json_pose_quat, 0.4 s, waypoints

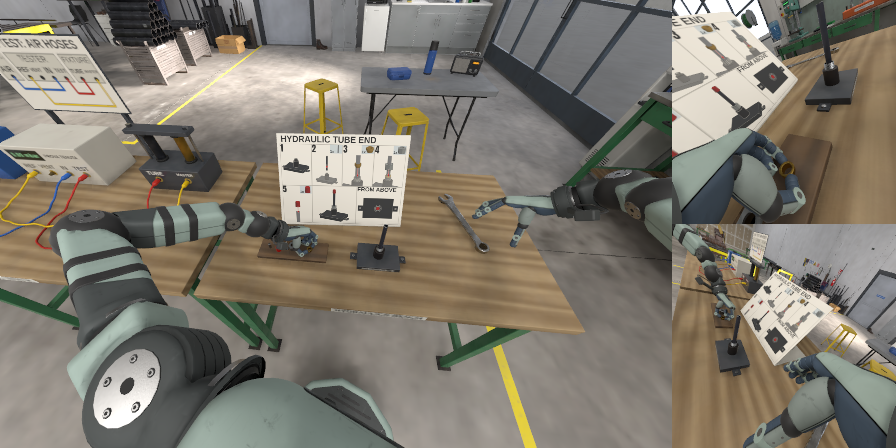R 593 -162 201, -34 24 -91, 57 82 0, 81, tips 13 -10 103, 18 89 104, 3 89 105, -11 90 102. L 454 282 12, -11 -41 -91, -97 26 0, 8, tips 15 -24 91, 15 -53 92, 5 -37 62, -8 -34 55. Base. Head 25 49. Camera 125 34 613, 59 28 -76, 43 -90 0
{"right": {"position": [0.593, -0.162, 0.201], "rotation": [0.204, -0.291, -0.932, -0.065], "gripper": 0.081, "thumb": [0.013, -0.010, 0.103], "index": [0.018, 0.089, 0.104], "middle": [0.003, 0.089, 0.105], "ring": [-0.011, 0.090, 0.102]}, "left": {"position": [0.454, 0.282, 0.012], "rotation": [0.170, 0.596, -0.774, 0.132], "gripper": 0.008, "thumb": [0.015, -0.024, 0.091], "index": [0.015, -0.053, 0.092], "middle": [0.005, -0.037, 0.062], "ring": [-0.008, -0.034, 0.055]}, "base": [0.000, 0.000, 0.000], "head": [0.442, 0.859]}

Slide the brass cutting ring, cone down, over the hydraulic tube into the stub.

{"left": {"position": [0.456, 0.279, 0.029], "rotation": [0.174, 0.598, -0.770, 0.136], "gripper": 0.000, "thumb": [0.015, -0.028, 0.089], "index": [0.016, -0.048, 0.090], "middle": [0.005, -0.037, 0.057], "ring": [-0.008, -0.034, 0.051]}}
